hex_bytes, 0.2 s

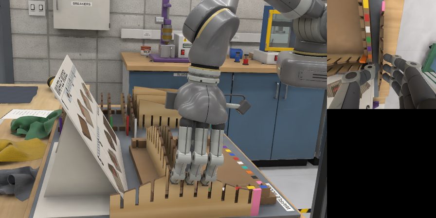R 65 314 687, -8 99 -9, 17 -8 -98, 6, tips 0 -16 176, 30 13 178, 0 14 178, -30 14 178. Base. Camera 428, 1 27 96, 100 -5 0

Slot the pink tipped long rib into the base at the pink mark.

800800800800800800FFF80081F8008007DE8008007E18008007E1800800800800
